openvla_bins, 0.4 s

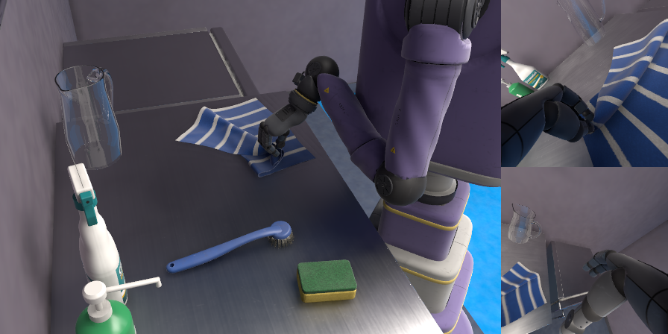R 76 -473 1112, 0 78 62, -87 -31 38, 83, tips 17 -11 104, 26 92 107, 7 92 107. L 56 -42 1185, 0 78 62, 89 -28 35, 0, tips 17 -33 106, 26 -44 107, 7 -44 107. Camera 743, 0 -78 -62

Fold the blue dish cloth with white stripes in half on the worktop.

128 128 128 128 128 128 255 128 128 128 128 128 128 128 128 128 138 133 136 128 128 128 0 128 128 128 128 128 128 128 128 128
